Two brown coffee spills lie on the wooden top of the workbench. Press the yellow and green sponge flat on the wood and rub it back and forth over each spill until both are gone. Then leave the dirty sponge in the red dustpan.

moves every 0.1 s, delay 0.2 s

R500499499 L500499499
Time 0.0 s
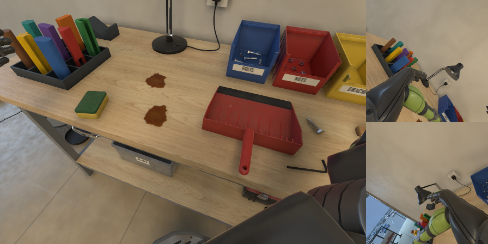C549 R508496336405504530530503595096t515488623i521606624m504606625r487607622l472604602e602541315 L419536320589499545545496411096t515512623i521394624m504394625r487393622l472396602e386597230

hold
Li501500500r500511501l500502501
Li502500500m501500500r500542494l502524507
Lm502500500r502563467l506554496
Lr503548448l507560467
Li501500500l504536455
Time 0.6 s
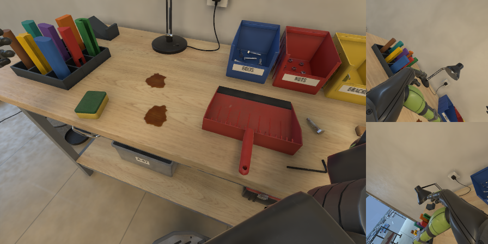C549 R508496336405504530530503595096t515488623i521606624m504606625r487607622l472604602e602541315 L419536320589499545545496411096t515512623i523395624m505394625r487426619l473413608e386597230

Ll501509467
Ll500499488
Lr500500495l501499495
L501499499l501499496
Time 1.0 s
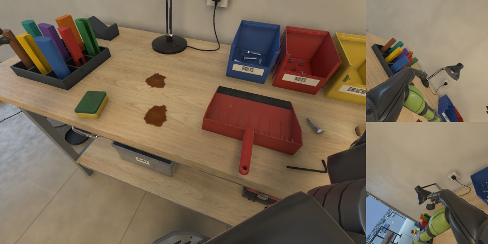C549 R508496336405504530530503595096t515488623i521606624m504606625r487607622l472604602e602541315 L419536320589499545545496411096t515512623i524395624m506394625r490460570l478462564e386597230

L503500501499500501500r500500498
L508501503497501502500r500500499l500500499
L512503505496501503500
L516505508494500504500e494489505
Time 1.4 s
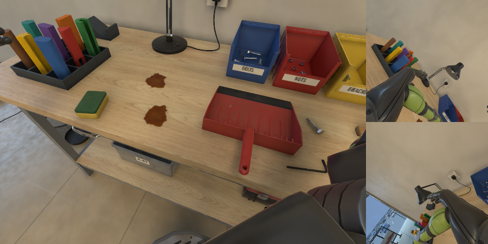C549 R508496336405504530530503595096t515488623i521606624m504606625r487607622l472604602e602541315 L420536321589500545545495411096t515512623i524395624m506394625r490460566l479461559e386596230

L520508509492500506500e492484506
L521510510491500507500e492481509
L521512511490498508500e491479509
L520515511490496509500e491476509
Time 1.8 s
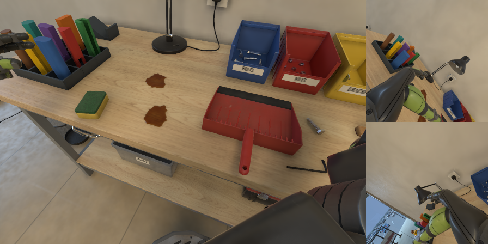C549 R508496336405504530530503595096t515488623i521606624m504606625r487607622l472604602e602541315 L427539325589511544545490411096t515512623i524395624m506394625r490460566l479461559e383592233

L518517510489495510500e491474509
L513519509489493511500e491472508
L507520508490491512500e491470506
L502520507491489512500e492468505
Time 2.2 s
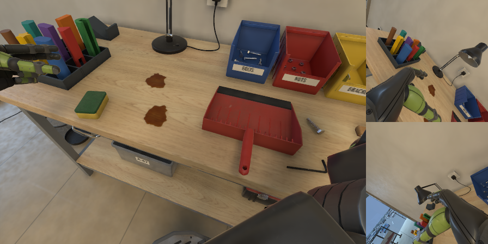C549 R508496336405504530530503595096t515488623i521606624m504606625r487607622l472604602e602541315 L435547330584530546552482416096t515512623i524395624m506394625r490460566l479461559e380582237

L496520506492487512500e492469502
L490518505494486511500e493469500
L484516503495485511500e494469499
L480513501497485511500e494472496
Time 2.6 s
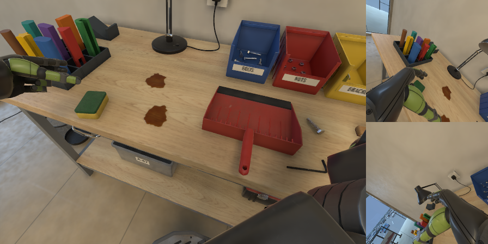C549 R508496336405504530530503595096t515488623i521606624m504606625r487607622l472604602e602541315 L435557334568550554569483429096t515512623i524395624m506394625r490460566l479461559e376569239

L477510500499485510500e497474497
L475508499500486509500e498476496
L475505498501487508500e498480495
L476503496501488507500e498480493
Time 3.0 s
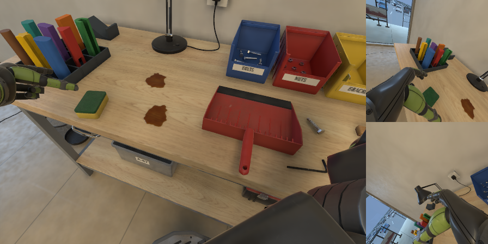C549 R508495336405504530530503595096t515488623i521606624m504606625r487607622l472604602e601540315 L425563335546560565584492447096t515512623i524395624m506394625r490460566l479461559e374556237

L479502496502489506500e499482495
L482500496502491505500e498488494
L486498496502493503500e499492496
L490500497501495502500e499495497
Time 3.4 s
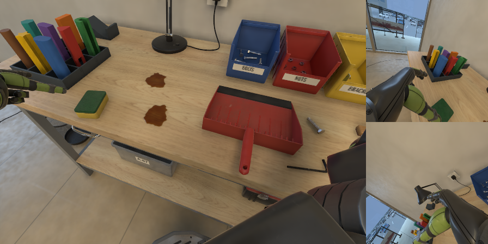C549 R508495336405504530530503595096t515488623i521606624m504606625r487607622l472604602e601541315 L414565335528562573593502462096t515512623i524395624m506394625r490460566l479461559e373548235

L495498498e501495500
L498499499500499501500
hold
hold
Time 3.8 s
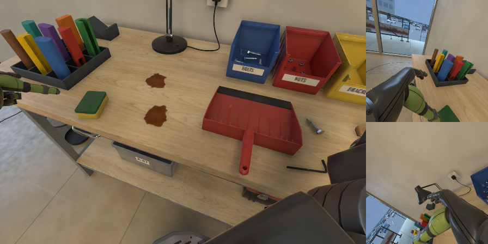C549 R508496336405504530530503595096t515488623i521606624m504606625r487607622l472604602e602541315 L410565334522562575595505468096t515512623i524395624m506394625r490460566l479461559e373546233

hold
hold
hold
L501498498
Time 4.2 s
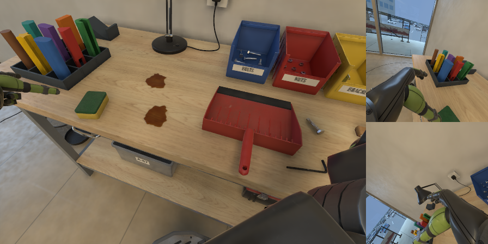C549 R508496336405504530530503595096t515488623i521606624m504606625r487607622l472604602e602541315 L410565334522562575595505468096t515512623i524395624m506394625r490460566l479461559e373546233

hold
L500498498
hold
hold
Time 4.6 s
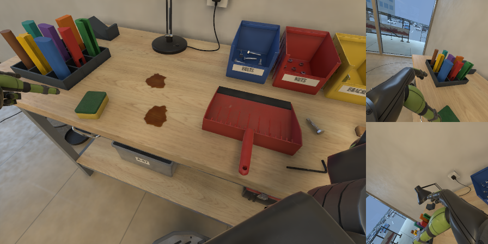C549 R508496336405504530530503595096t515488623i521606624m504606625r487607622l472604602e602541315 L410565334522562575595505468096t515512623i524395624m506394625r490460566l479461559e373546233

L501500499t500499500i500501500m500501500
L505504502500498500500t500495501i500508501m500505500
L511509505499496500500t500496501
L518515510498493500500t500494501m500505500
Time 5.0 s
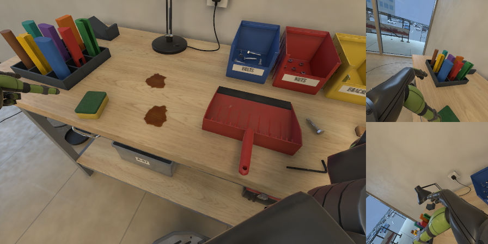C549 R508496336405504530530503595096t515488623i521606624m504606625r487607622l472604602e602541315 L411566334521562575595505469096t515510623i524398625m506396625r490460566l479461559e373546235

L523520513497491501500t500497501m501500500
L527524515497489501500t500491502i500504501m500504501r500500499l500500499e526504549
L528527516497488501500t500498500i500501500m500503500r500499500l500500501e531506550
L525527514498490501500t500493501i500504501m500504500r500500499l500500499e528511541
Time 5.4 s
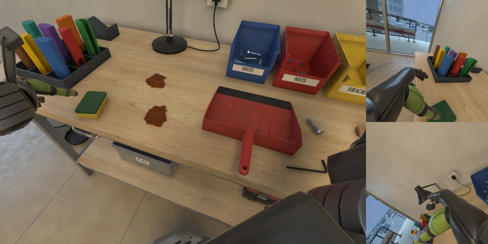C549 R508496336405504530530503595096t515488623i521606624m504606625r487607622l472604602e602541315 L418573339513565575598505479089t515505625i524403625m506399625r490460566l479461559e378547246

L520527511498492500500t500486501i500507501m500507500r500500497l500500498e524515531
L512526506t500503499i500498500m500500499r500500501l501500500e517513519
L506523502i500495499m500498500l500500501
L503517500r500500502
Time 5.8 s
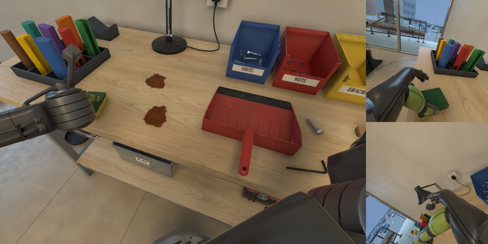C549 R508496336405504530530503595096t515488623i521606624m504606625r487607622l472604602e601541315 L428586345502567574600505493072t515494626i524408627m506406625r490460564l479461558e390553265

L502512500
L501507500500500500500
hold
hold
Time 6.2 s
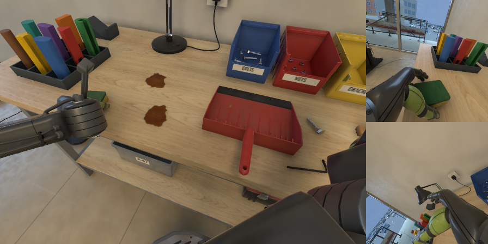C549 R508496336405504530530503595096t515488623i521606624m504606625r487607622l472604602e601540315 L429592346502567574600505493086t515503624i524403626m506403626r490460566l478461559e391556266

hold
Lr499500500
hold
hold
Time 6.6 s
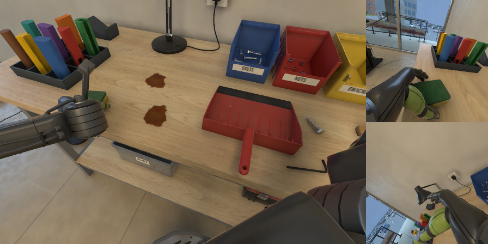C549 R508496336405504530530503595096t515488623i521606624m504606625r487607622l472604602e601541315 L429592346502567574600505493086t515504624i524403626m506403626r490460566l478461559e391556266

L499499499
Lr500499500
hold
L499499498
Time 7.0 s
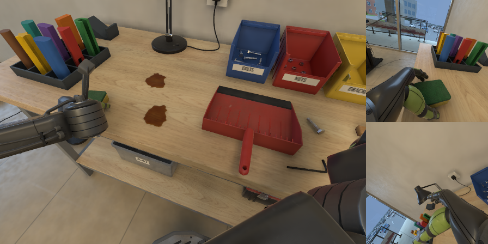C549 R508496336405504530530503595096t515488623i521606624m504606625r487607622l472604602e601541315 L429592346502567574600505493086t515504624i524403626m506403626r490460566l478461559e391556266

hold
Lt500488500i500511500m500511500
hold
Lt500489500i500511500m500511500
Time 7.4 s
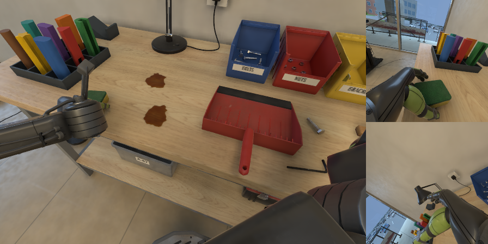C549 R508496336405504530530503595096t515488623i521606624m504606625r487607622l472604602e601541315 L429592346502567574600505493085t515503624i524404626m506403626r490459566l478461559e391556266

Lt500489500i500511500m500512500
Lt500497500i500501500m500502500
Lt500488499i500505499m500505498r500500498l501500498
Lt501480498i499509499m500509498r500500497
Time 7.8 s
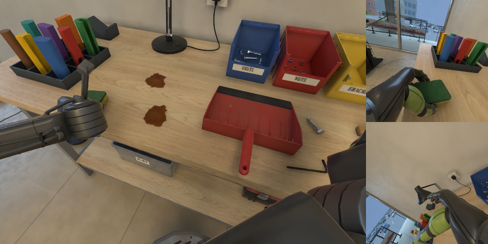C549 R508496336405504530530503595096t515488623i521606624m504606625r487607622l472604602e601541315 L429592346502567574600505493057t515490625i524419626m506418626r490459566l478461559e391556266

Lt501479497i499510499m500511498l501499497
Lt501481496i499510499m500512498r500500497
Lt501484497i500510499m500511498r500500497l501499498
Lt500490498i500507499m500508499l500500498
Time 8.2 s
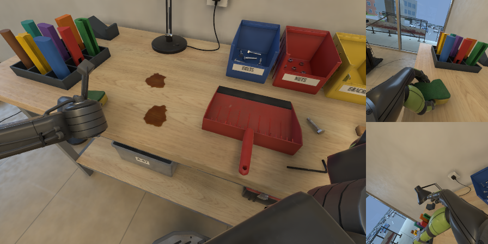C549 R508496336405504530530503595096t515488623i521606624m504606625r487607622l472604602e601541315 L429592346502567574600505493041t516479624i523424625m506423625r490459563l479460557e391556266

Lt499494500i500504500m500505500r500500497l500500498
Lt499496500l500500498
Lt499496500i500502500m500504500r500499497l500499498
Lt500496500
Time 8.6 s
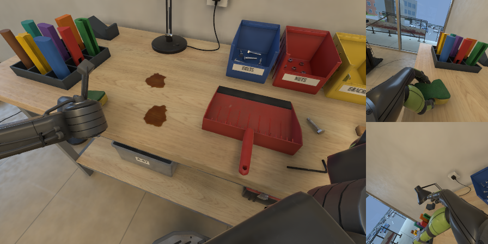C549 R508496336405504530530503595096t515488623i521606624m504606625r487607622l472604602e601541315 L429592346502567574600505493038t516479624i524427625m507426625r490459560l479460554e391556266

Lt500496499m500503499r500499500l500500501
L501496500t500496499i500502500r500500502l501501502
L504489502500501500500m499503499r500500503l501501503
L510480506500503500500t500495500r500501503
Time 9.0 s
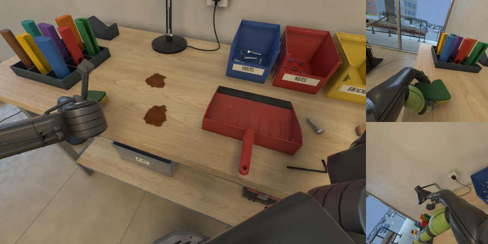C549 R508496336405504530530503595096t515488623i521606624m504606625r487607622l472604602e601541315 L429592346502567574600505493042t515482625i524426625m507425625r490458559l478459553e391556266

L518474510501505500500i500502500r500501503l500500502e509486510
L527477515501507500500m500503500l500500502e515487514
R500499498 L535484521501510500500t500494499r500500502e521490518
L539492524500511500500e524494519
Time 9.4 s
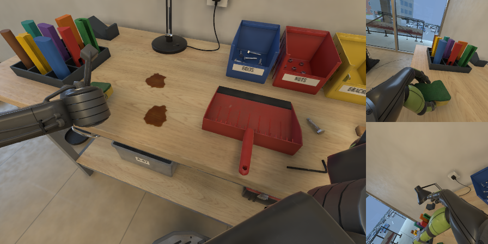C549 R508496336405504530530503595096t515488623i521606624m504606625r487607622l472604602e602541315 L435584349506567574599505487044t515484625i524426626m506425625r490460562l479460556e394553268

L541496525500512500500l500500501e524500518
L542498525501512500500e525502517
L542498525501512499500r500500501e526499516
L541499524501512500500t500495500
